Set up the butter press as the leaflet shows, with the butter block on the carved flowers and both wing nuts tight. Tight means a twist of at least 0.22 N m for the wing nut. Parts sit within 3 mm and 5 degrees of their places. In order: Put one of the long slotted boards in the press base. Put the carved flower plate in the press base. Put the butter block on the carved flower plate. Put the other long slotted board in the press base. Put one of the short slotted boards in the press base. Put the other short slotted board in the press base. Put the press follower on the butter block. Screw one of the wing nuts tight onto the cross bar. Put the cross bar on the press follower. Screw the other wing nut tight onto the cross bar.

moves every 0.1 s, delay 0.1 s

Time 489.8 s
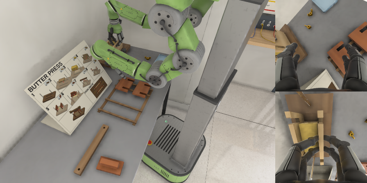C546 R463672530501600500594499465005t518490645i518511646m482511646r482490646e535620504 L476675470534581548544532416126t518573647i518427647m482428647r482573647e524633407

hold
R501500499
hold
R501501500
R501501500
R501502500
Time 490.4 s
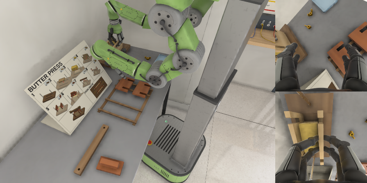C546 R463673530501600500594499465005t518490645i518511646m482511646r482490646e535620503 L476675470534581548544532416126t518573647i518427647m482428647r482573647e524633407

R501501500
R502501500
R502502500
hold
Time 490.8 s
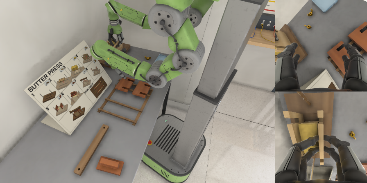C546 R463674530501600500594499465005t518490645i518511646m482511646r482490646e535620503 L476675470534581548544532416126t518573647i518427647m482428647r482573647e524633407

R501501500
R501502500
hold
hold
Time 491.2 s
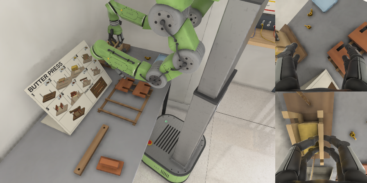C546 R463674530501600500594499465005t518490645i518511646m482511646r482490646e535620504 L476675470534581548544532416126t518573647i518427647m482428647r482573647e524633407

R501501500
R501500500t500523487i500465478m500465478r500533481
Rt500508496i500487494m500487494r500512495
Rt500499500i500500501m500500501r500500501
R502500499t500499500i500501500m500501500r500499500
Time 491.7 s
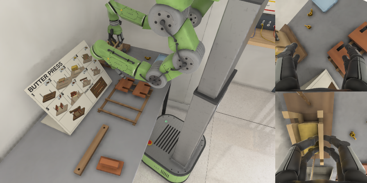C546 R463674530501600500594499465008t518488646i518512647m482512646r482489647e535620504 L476675470534581548544532416126t518573647i518427647m482428647r482573647e524633407

Rt500499500i500501500m500501500r500499500
Rt500499499i500502499m500502499r500499499
Rt500495500i500506499m500505499r500494499
R501499500t500493500i500506499m500506499r500492499
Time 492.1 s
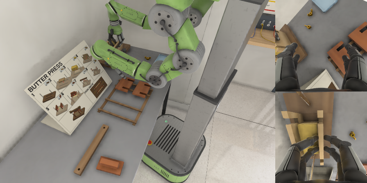C546 R463674530501600500594499465013t518486645i518515646m482515646r482486647e535620503 L476675470534581548544532416126t518573647i518427647m482428647r482573647e524633407

Rt500495501i500504500m500504500r500494500
Rt500498501m500502501
Rr500500501
hold
Rr500501500
hold
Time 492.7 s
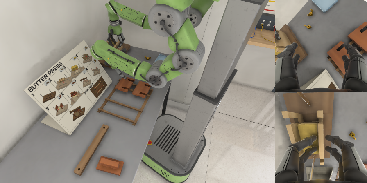C546 R463674530501600500594499465022t518481647i518519646m482519647r482481647e535620503 L476675470534581548544532416126t518573647i518427647m482428647r482573647e524633407

hold
L502500500500501501500
L505504498498505504500
Re499499500 L508509494495511508500e503508499
L511514489492518514500
L512516484489525518500
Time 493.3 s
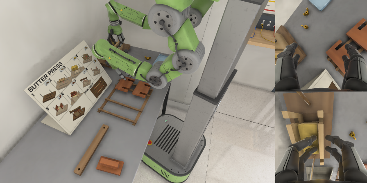C546 R463674530501600500594499465022t518481647i518519646m482519647r482481647e535620503 L478678468532586541531531410126t518573647i518427647m482428647r482573647e525635406

L512514480487528520500
L508510478486529521500
L505504479486528520500
L502499481488524518500
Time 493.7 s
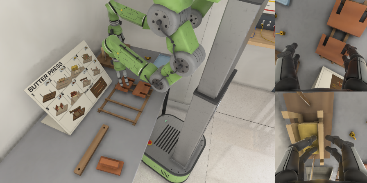C546 R463674530501600500594499465022t518481647i518519646m482519647r482481647e535620503 L481683459515598514484516403126t518573647i518427647m482428647r482573647e530637402

L500497486491518514500
L500497491494511508500
L501498496497505503500
hold
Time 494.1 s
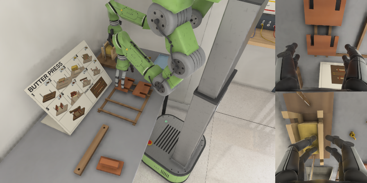C546 R463674530501600500594499465022t518481647i518519646m482519647r482481647e535620503 L480682454500600501460501408126t518573647i518427647m482428647r482573647e532638399

hold
L501501499t500498500i500501500m500501500r500499500
L501503499t500497501i500503501m500503501r500497501
L501505500t500491503i500512504m500512504r500487504
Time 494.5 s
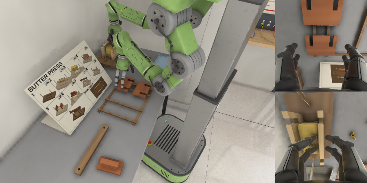C546 R463674530501600500594499465022t518481647i518519646m482519647r482481647e535620503 L480683454500600500460500408126t518572647i518428647m482428647r482572647e532638399

L501508500500501500500t500499500i500501500m500501500r500499500
L501511500t500494501i500509502m500509502r500491502
L500513499500501501500t500488502i500518503m500518503r500482503
L500515499t500502499i500498499m500497499r500502499
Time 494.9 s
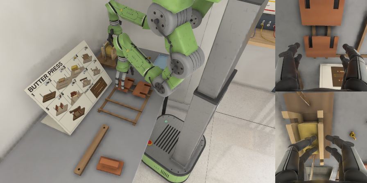C546 R463674530501600500594499465022t518481647i518519646m482519647r482481647e535620503 L480687454500600500459500409114t518565648i518436649m482436649r482564649e532640399

L500515499t500508497i500490496m500490496r500510496
L500512499500501500500t500510497r500514496
L500509500i500493497
L501507499
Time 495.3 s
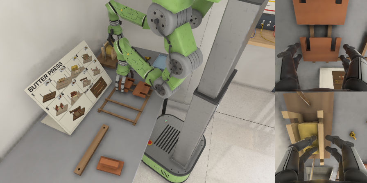C546 R463674530501600500594499465022t518481647i518519646m482519647r482481647e535620503 L479693453500600500458500409123t518570647i518431647m482431647r482569647e533641399

L501504500m500499500
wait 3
Lt500496500i500504500m500503500r500498499
Lt500494500i500506500m500505500r500496499
Li500506500m500505500r500496500
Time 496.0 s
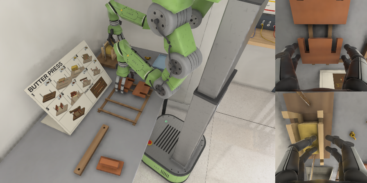C546 R463674530501600500594499465022t518481647i518519646m482519647r482481647e535620503 L479694454499600500458500409120t518568647i518432646m482432647r482568647e533641398

Lt500497500i500506500m500505500r500495500
L501500499t500498500i500506500m500505500r500494500
Lt500498500i500506500m500505500
Lt500497500i500501500m500499500r500500501
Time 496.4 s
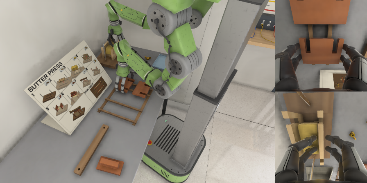C546 R463674530501600500594499465022t518481647i518519646m482519647r482481647e535620503 L479694453499600500458500409109t518564646i518438646m482438646r482563646e533641398

L501499500t500495501i500511502m500509501r500489502
Lt500488502i500522502m500521502r500477502
Lt500482502i500532501m500531501r500468501
Lt500482502m500529501
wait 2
R501498499 L501498499
R501497499 L501495499
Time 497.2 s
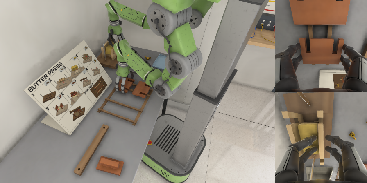C546 R463674530501600500594499465022t518481647i518519646m482519647r482481647e535620503 L479694453499600500458500409106t518562647i518440646m482440647r482562647e533641398

R501494499 L501491500
R501492500 L501488500
R500489500 L501485501501501500500
R501487500 L501483502501502500500
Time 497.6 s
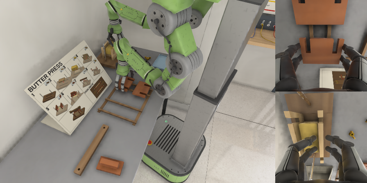C546 R463672530501600500594499465022t518481647i518519646m482519647r482481647e534619504 L479690453499600500458500409106t518562647i518440646m482440647r482562647e533640399

R502485499499501500500 L502485504502505499500
R504485499500503500500 L503489505504507498500
R507487498500505500500 L503493507506510497500
R511488496500507500500t500497500i500503500m500503500r500497500 L503496509507512497500
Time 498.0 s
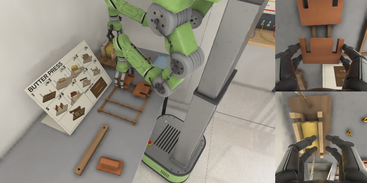C546 R464666529501600500592499462022t518481647i518519646m482519647r482481647e535618503 L480685455501600505451505413106t518562647i518440646m482440647r482562647e532639399

R514488495499510500500t500494500i500506500m500506500r500494500 L503499510508513497500
R516489494499513500500 L503500510508514497500
R516492493498515500500 L504500510509514497500
R515493492497516500500 L504499510509514497500
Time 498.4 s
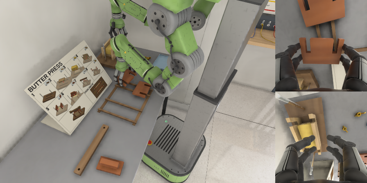C546 R469661527500600499585500448033t518475647i518524646m482524647r482476647e540619502 L481685460508598515435517426106t518562647i518440646m482440647r482562647e532640400

R512493490497516500500 L504498510509514498500
R510493488496516501500 L503497510510514498500
R509494487495516501500e509500497 L503496510510513499500
R509494488495516501500e510497497 L503496509510513499500e498505503
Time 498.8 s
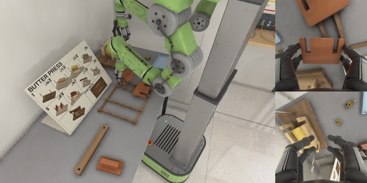C546 R474659522497600494570498429034t518475647i518525646m482525647r482475647e545620500 L483684465516595526422529444106t518562647i518440646m482440647r482562647e531641401

R508494488495515501500e510496497 L503496509510513500500
R508494488495515501500e510498497 L502496509511513500500
R508493488495516500500e510498497 L503495509511513500500
R509494488495516500500e509499497 L503494509511513500500
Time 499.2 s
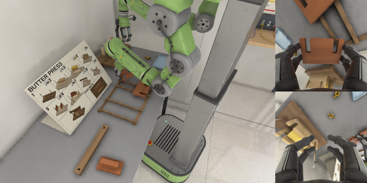C546 R477656517493599488552494415034t518475647i518525646m482525647r482475647e550619498 L484682470523590537413536465106t518562647i518440646m482440647r482562647e531642402

R508493488494516500500e509499497 L502492509511512501500
R508493488494515500500e509498497 L501492509512512502500
R508493489494515500500e510498497 L501492508512512502500
R509493489494515500500e510498497 L502492507512512502500
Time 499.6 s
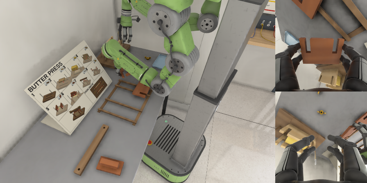C546 R479653512490598482531486406034t518475647i518525646m482525647r482475647e555619497 L485679475530583546409539488106t518562647i518440646m482440647r482562647e529643404

R509493489494516499500e510498496 L502491508512511502500
R509493489494515499500e509500497 L502491508512511502500
R509492489494515499500e509501497 L501490507513511503500
R509493489493515498500e510501497 L501490506513511503500
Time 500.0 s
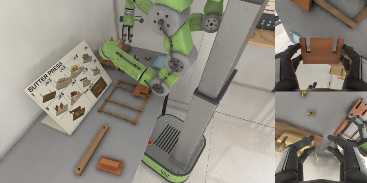C546 R483650508485596477509478403034t518475647i518525646m482525647r482475647e559619495 L485675478536575555407536511106t518562647i518440646m482440647r482562647e528644405

R509492489493515498500e510499497 L500489506513510503500
R508492489493515498500e510500497 L501489506513510504500
R508493489493515498500 L501489505514509504500
R509493489493515498500 L500488504514509504500
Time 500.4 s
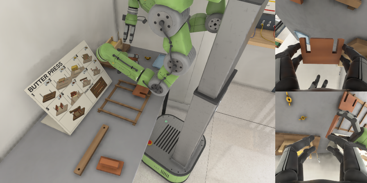C546 R486647503482594471486469406034t518475647i518525646m482525647r482475647e563620494 L486671482542566563409527531106t518562647i518440646m482440647r482562647e527645405

R509491489493515498500e510500497 L499487504514509505500
R509491489493514497500 L499487504513508505500
R508491489493514497500 L499487504513507504500
R508493489493513497500 L499488503513507504500
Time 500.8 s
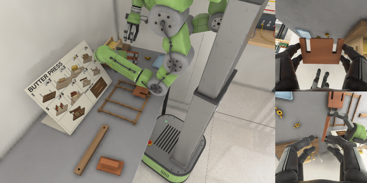C546 R489644498478592466465461415034t518475647i518525646m482525647r482475647e568621492 L485665484546555570413514547106t518562647i518440646m482440647r482562647e525645406

R507493490494511498500 L499490503512506504500
R506494493495509498500 L500492502509505504500
R504496495496506499500 L501494501506503502500
R503498497498503499500 L501496500504502501500
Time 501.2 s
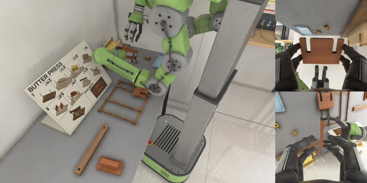C546 R491641495475589463451455425034t518475647i518525646m482525647r482475647e570622491 L485660485549547573417501555106t518562647i518440646m482440647r482562647e524645407

R502499498499501500500
hold
L501499500
R501499500500500500500
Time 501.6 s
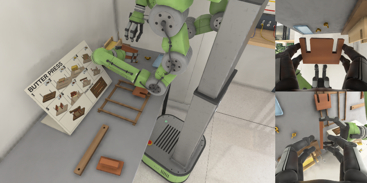C546 R491640494474589462450454427034t518475647i518525646m482525647r482475647e570623491 L485660485550545574417499556106t518562647i518440646m482440647r482562647e524645407

Rt500503500i500498500m500497500r500503500
R501501499t500503499i500496499m500495499r500505499
R500503498t500512496i500484495m500483494r500518494
R498505496t500502500i500498500m500498500r500501500
R497508495t500507498i500491498m500491497r500509497
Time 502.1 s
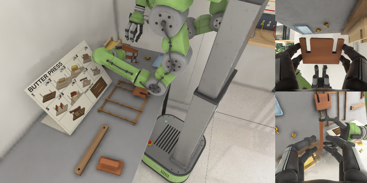C546 R491642494474589462450454427016t518483644i518515644m482514644r482486644e570624491 L485660485550545574417499556106t518562647i518440646m482440647r482562647e524645407

R497511495t500496502i500506503m500507503r500493503
R497514494m500505502
R497514493501500500500r500493502
R497514492501500499500
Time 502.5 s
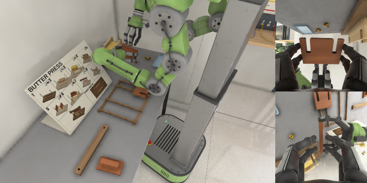C546 R489648491475589462450455426025t518480646i518520647m482520646r482480646e569628490 L485660485550545574417499556106t518562647i518440646m482440647r482562647e524645407

R498512493
R498510495
R499507497
R500504498
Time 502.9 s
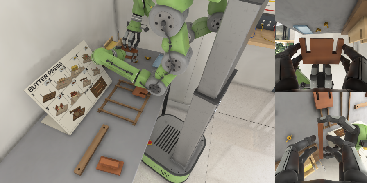C546 R488652489476589463449455426026t518479646i518521647m482521647r482479646e569630490 L485660485550545574417499556106t518562647i518440646m482440647r482562647e524645407

hold
R501500499
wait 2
Rt500502500i500497500m500497500r500502500
Rt500505500i500495500m500495500r500505500
Ri500495500m500495500
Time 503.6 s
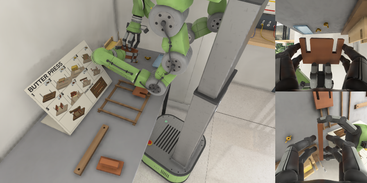C546 R488653489475589463449455426024t518480646i518520647m482519647r482480646e569631490 L485660485550545574417499556106t518562647i518440646m482440647r482562647e524645407

Rt500505500i500495500m500495500r500505500
Rt500505500i500495500m500495500r500505500
Ri500495500m500495500r500505500
Ri500495500m500495500r500505500
